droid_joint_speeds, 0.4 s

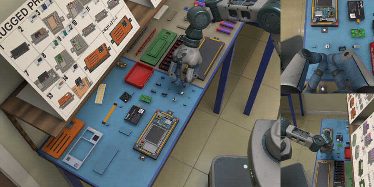R joints 107 -73 30 89 -55 53 82, 432 -216 61, 21 46 -86, 39 -85 -36, 5, tips 0 -12 155, 10 0 154, 0 11 155, -10 0 155. Torso joints 483. Base. Camera 434 551 1061, 12 -58 -81, -99 -10 -8

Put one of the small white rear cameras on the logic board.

[-0.02, -0.09, 0.00, 0.05, 0.10, -0.07, -0.01, 0.92, 0.000, -0.024, 0.014, 0.039, 0.000, 0.021, 0.000, 0.039, 0.021, -0.041, 0.000, 0.022, 0.000, 0.000, 0.000, 0.000]
